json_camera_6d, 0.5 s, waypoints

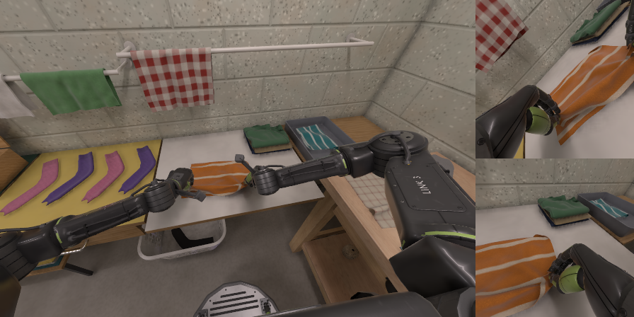R 36 97 670, -45 50 74, 51 -53 67, 0, tips 16 45 122, 21 58 125, 4 54 124, -13 52 122, -28 54 110. L -194 110 644, -5 50 86, -7 86 -50, 0, tips 16 -46 122, 21 -59 125, 4 -55 124, -12 -54 121, -27 -56 110. Base. Head -8 45. Camera 587, 0 -71 -71
{"right": {"position": [0.036, 0.097, 0.670], "rotation": [-0.732, -0.681, 0.015, 0.512, -0.535, 0.672], "gripper": 0.000, "thumb": [0.016, 0.045, 0.122], "index": [0.021, 0.058, 0.125], "middle": [0.004, 0.054, 0.124], "ring": [-0.013, 0.052, 0.122], "little": [-0.028, 0.054, 0.110]}, "left": {"position": [-0.194, 0.110, 0.644], "rotation": [0.996, 0.084, 0.010, -0.068, 0.862, -0.503], "gripper": 0.000, "thumb": [0.016, -0.046, 0.122], "index": [0.021, -0.059, 0.125], "middle": [0.004, -0.055, 0.124], "ring": [-0.012, -0.054, 0.121], "little": [-0.027, -0.056, 0.110]}, "base": [0.000, 0.000, 0.000], "head": [-0.139, 0.785]}

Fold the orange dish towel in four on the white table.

{"right": {"position": [0.037, 0.108, 0.668], "rotation": [-0.725, -0.689, 0.002, 0.493, -0.516, 0.700], "gripper": 0.000, "thumb": [0.017, 0.057, 0.117], "index": [0.020, 0.047, 0.122], "middle": [0.005, 0.051, 0.123], "ring": [-0.013, 0.052, 0.122], "little": [-0.028, 0.054, 0.110]}, "left": {"position": [-0.193, 0.121, 0.643], "rotation": [0.996, 0.083, 0.009, -0.067, 0.861, -0.504], "gripper": 0.000, "thumb": [0.017, -0.057, 0.117], "index": [0.020, -0.049, 0.122], "middle": [0.004, -0.054, 0.123], "ring": [-0.012, -0.054, 0.121], "little": [-0.027, -0.056, 0.110]}, "base": [0.000, 0.000, 0.000], "head": [-0.142, 0.786]}
